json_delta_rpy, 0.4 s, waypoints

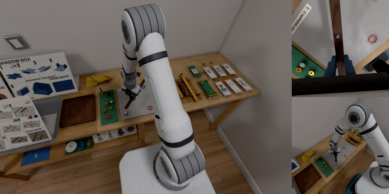R 525 94 101, 0 -1 -100, -63 -78 1, 19. Base. Head -14 53. Camera -5 132 803, 58 -14 -80, -24 -97 0

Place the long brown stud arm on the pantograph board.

{"arm": {"position": {"x": 0.1, "y": 16.2, "z": -31.8}, "rotation": {"roll": 0.2, "pitch": 0.0, "yaw": 0.0}, "grip": 0.00}, "base": {"forward": -0.1, "left": 0.0, "turn_left": 0.0}}
